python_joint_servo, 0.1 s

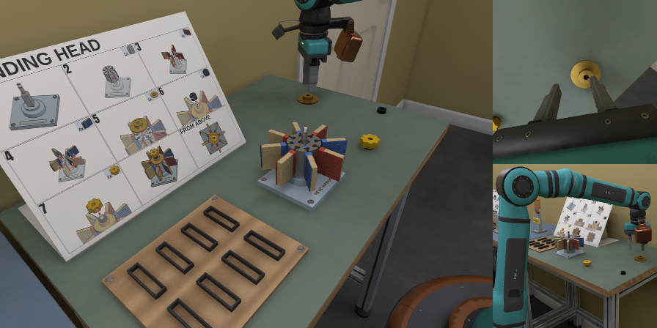R joints -13 4 100 0 75 123, 678 144 56, -1 1 -100, 94 -35 -1, 48. Camera -6 640 408, 74 -33 -59, -43 -90 -4
arm.servo_j([-0.227, 0.076, 1.754, 0.008, 1.315, 2.155])
arm.gripper.move(0.048)

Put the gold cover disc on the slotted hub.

arm.servo_j([-0.207, 0.104, 1.749, 0.001, 1.287, 2.138])
